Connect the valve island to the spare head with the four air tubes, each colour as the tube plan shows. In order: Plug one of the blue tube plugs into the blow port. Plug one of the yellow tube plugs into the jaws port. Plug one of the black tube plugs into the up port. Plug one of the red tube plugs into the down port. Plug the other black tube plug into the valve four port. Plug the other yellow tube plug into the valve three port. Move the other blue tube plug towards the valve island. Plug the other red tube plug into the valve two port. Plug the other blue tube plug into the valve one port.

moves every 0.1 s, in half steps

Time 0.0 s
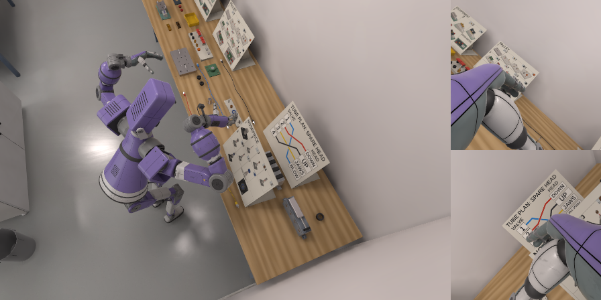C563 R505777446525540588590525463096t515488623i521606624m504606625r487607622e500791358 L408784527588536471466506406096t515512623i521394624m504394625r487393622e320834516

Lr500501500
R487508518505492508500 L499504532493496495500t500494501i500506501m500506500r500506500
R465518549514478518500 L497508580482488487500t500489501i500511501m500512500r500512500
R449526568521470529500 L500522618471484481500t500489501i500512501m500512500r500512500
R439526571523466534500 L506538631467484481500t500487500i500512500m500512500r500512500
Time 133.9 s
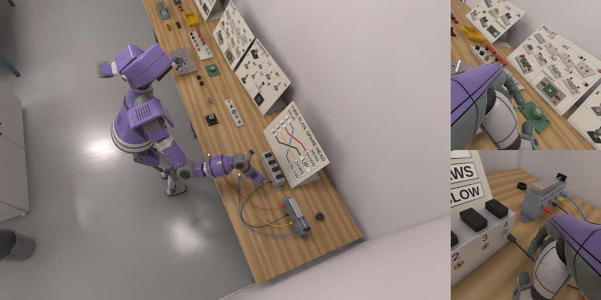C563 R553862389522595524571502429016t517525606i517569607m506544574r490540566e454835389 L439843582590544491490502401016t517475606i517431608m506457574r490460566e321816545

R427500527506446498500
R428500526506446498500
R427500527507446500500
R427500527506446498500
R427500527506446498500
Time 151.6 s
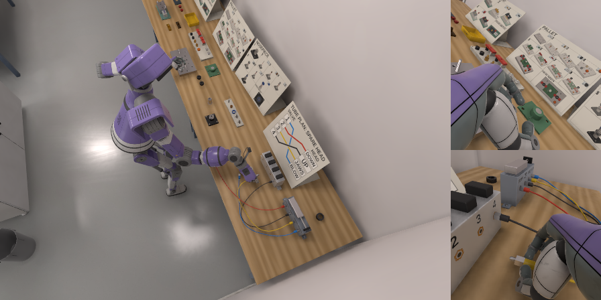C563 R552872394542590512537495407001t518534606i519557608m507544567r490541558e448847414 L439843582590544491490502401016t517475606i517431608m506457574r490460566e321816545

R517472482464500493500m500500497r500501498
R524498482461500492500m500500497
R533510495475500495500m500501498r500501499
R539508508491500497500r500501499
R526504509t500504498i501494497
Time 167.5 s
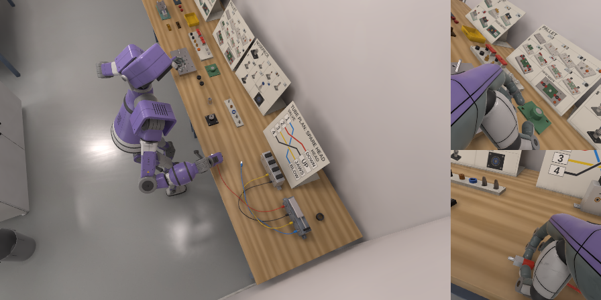C563 R490871425485591539593499537001t518534606i520556608m506544566r490541558e406829369 L439843582590544491490502401016t517475606i517431608m506457574r490460566e321816545

R549462480496542493500m500500497r500501498
R557484474496548491500t501506497i501494497m500501498r500501498e497538538
R561496472496550491500t500507496i501493496e501548552
R562500471493552490500t500508496i501492495m500501499r500501499
R563502472493550490500t500509495i501491494
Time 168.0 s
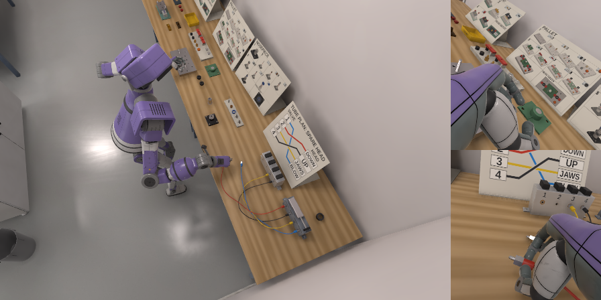C563 R507867418510593536599492493001t518534606i519556607m506545563r490543556e407839379 L439843582590544491490502401016t517475606i517431608m506457574r490460566e321816545

R563504472493552490500t501510494i502490494
R563504472493552490500t501510495
R563502472493552490500i502490495
R563504475494550492500
R564504477493550493500
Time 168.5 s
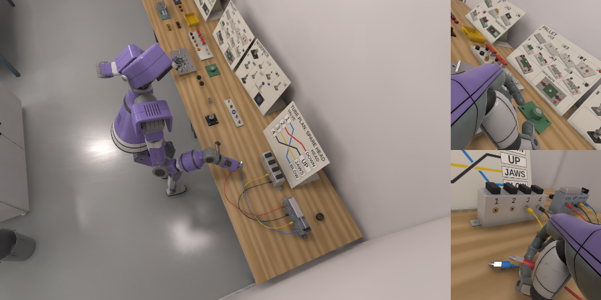C563 R525868410532592522584483449001t518534606i519556607m506545562r490543556e416850400 L439843582590544491490502401016t517475606i517431608m506457574r490460566e321816545

R563504475493552493500e560516561
R565504476493552490500e566504538
R567504475493552490500e571498535
R567504477492550491500e578494535
R567504482493546493500e581486532
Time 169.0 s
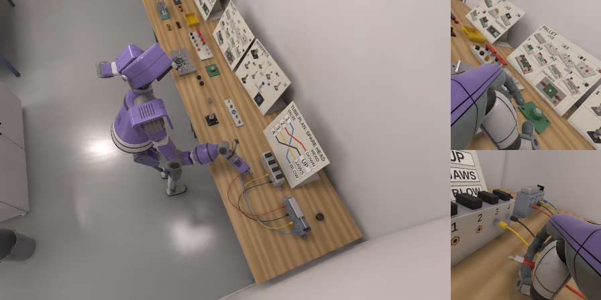C563 R543869402544590498549474417001t518534606i519556607m506545562r490543556e434852412 L439843582590544491490502401016t517475606i517431608m506457574r490460566e321816545

R568506486496540493500e585480537
R560506501497524495500e568480534
R549508513
R528504510
hold
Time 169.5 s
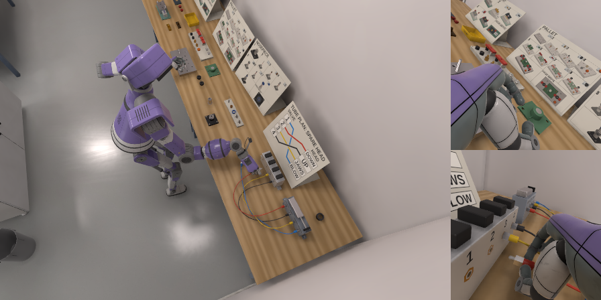C563 R556870402546588490536471411001t518534606i519556607m506545562r490543556e450847419 L439843582590544491490502401016t517475606i517431608m506457574r490460566e321816545

Rt501509495i501492496
Rt501505497i501495498
R501502502t501504498i501496499
R509500503498502501500i501496498
R517498508498502504500t500504498
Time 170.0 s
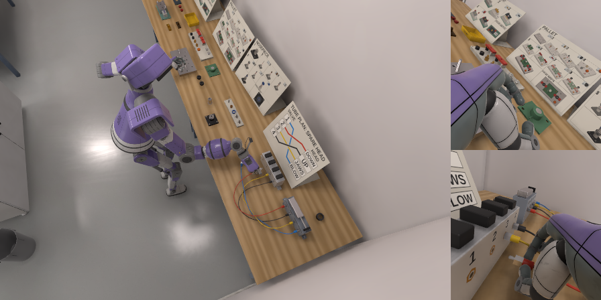C563 R557870403545588489535470411002t519534606i519556608m506545562r490543556e451847420 L439843582590544491490502401016t517475606i517431608m506457574r490460566e321816545

R521498510497500507500
R520500508
R518500505499502503500
R515500504
R512500507
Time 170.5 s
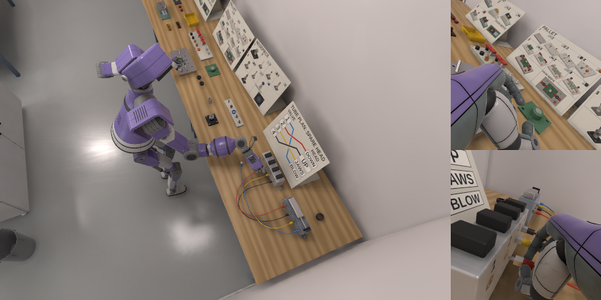C563 R561870404542590487535471411002t518534606i519556608m506545562r490543556e457844422 L439843582590544491490502401016t517475606i517431608m506457574r490460566e321816545

R512500507
R512500507
R510500508
R511500509t501505497i501494497
R514500510t501506497i501493496
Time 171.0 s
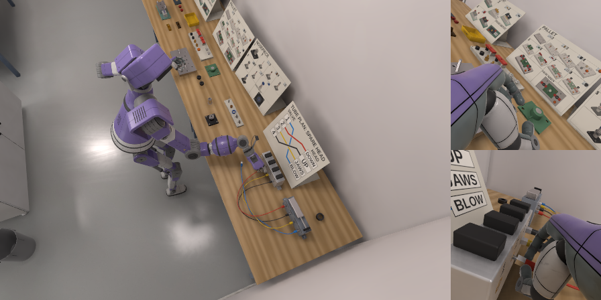C563 R563870405542590487535471411001t518535606i519557608m506545562r490543556e459842423 L439843581590544491490502401016t517475606i517431608m506457574r490460566e321816545

R515498512t501507496i501491495
R514496514t502508497i502490495
R514496514t502509496i502490494
R514496514i502489494
R513496516
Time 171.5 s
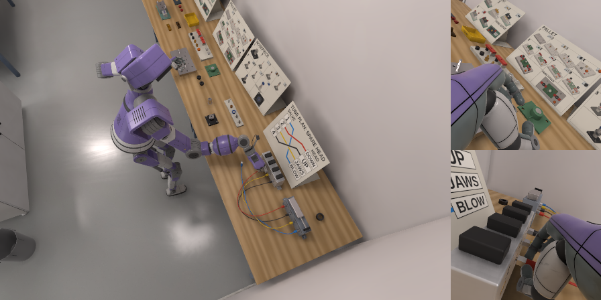C563 R565870406542590487535471411001t517535606i518557608m506545562r490543556e461842424 L439843581590544491490502401016t517475606i517431608m506457574r490460566e321816545

R512496514
R504498507
R502500503
R499502498
R495504496
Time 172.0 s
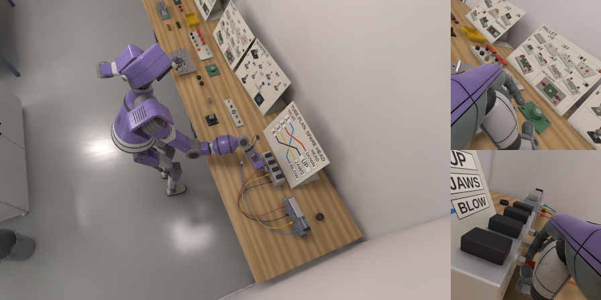C563 R565869406543590488535471411001t518535606i518557608m506545562r490543556e460842424 L439843582590544491490502401016t517475606i517431608m506457574r490460566e321816545

hold
hold
hold
R499502498t500505498i501494497
R500502500t499500500i500499500
